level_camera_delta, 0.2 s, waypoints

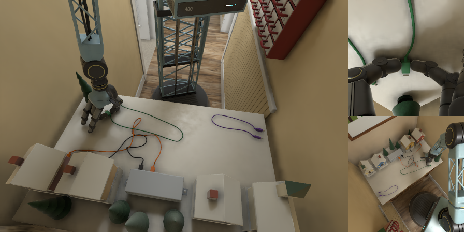R -303 669 440, -10 99 -10, -68 -14 -72, 15, tips 0 -20 158, 30 111 167, 0 18 160, -30 111 168. Base. Camera 676, 2 84 54, 100 -2 0

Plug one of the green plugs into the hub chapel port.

R500500500500500500504t500498500i500500500m500502500r500500500
